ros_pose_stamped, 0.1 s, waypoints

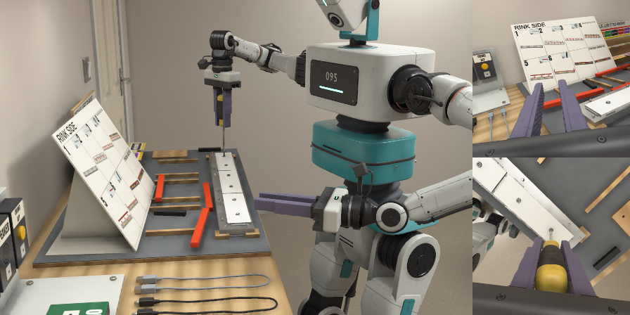R 267 -408 152, 0 0 -100, 24 -97 0, 29. L 465 214 130, 69 -72 0, -72 -69 0, 24. Base. Camera 972 1128 531, -42 -86 -28, -90 44 -1
right_pose: {position: {x: 0.2668, y: -0.4084, z: 0.1524}, orientation: {x: 0.993, y: 0.120, z: 0.001, w: 0.001}}
right_gripper: {position: 0.0288}
left_pose: {position: {x: 0.4647, y: 0.2139, z: 0.1299}, orientation: {x: 0.651, y: -0.276, z: 0.650, w: 0.276}}
left_gripper: {position: 0.0239}
base: {forward: 0.0000, left: 0.0000, turn_left: 0.000}

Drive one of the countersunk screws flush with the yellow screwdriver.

right_pose: {position: {x: 0.2672, y: -0.4109, z: 0.1434}, orientation: {x: 0.995, y: -0.104, z: 0.002, w: 0.001}}
right_gripper: {position: 0.0187}
left_pose: {position: {x: 0.4655, y: 0.2126, z: 0.1296}, orientation: {x: 0.652, y: -0.278, z: 0.650, w: 0.275}}
base: {forward: 0.0000, left: 0.0001, turn_left: 0.000}
